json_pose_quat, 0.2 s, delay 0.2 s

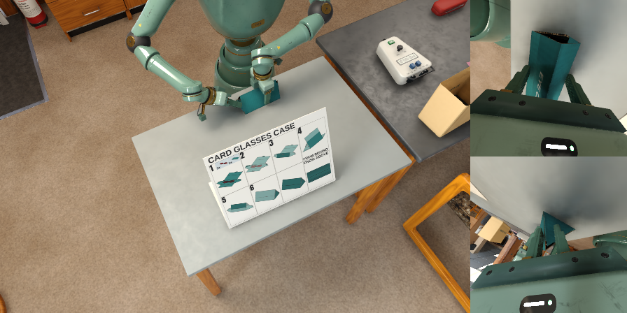R 384 -222 45, 19 73 -65, -75 -33 -58, 22. L 373 -101 22, 0 0 -100, 100 1 0, 71. Base. Camera 1178 -553 1201, -45 17 -88, 45 89 -6
{"right": {"position": [0.384, -0.222, 0.045], "rotation": [0.406, -0.809, 0.415, 0.091], "gripper": 0.022}, "left": {"position": [0.373, -0.101, 0.022], "rotation": [0.002, -0.703, -0.711, -0.001], "gripper": 0.071}, "base": [0.000, 0.000, 0.000]}

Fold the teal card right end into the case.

{"right": {"position": [0.386, -0.220, 0.047]}, "left": {"position": [0.373, -0.101, 0.019], "rotation": [0.001, -0.702, -0.712, 0.000], "gripper": 0.070}}
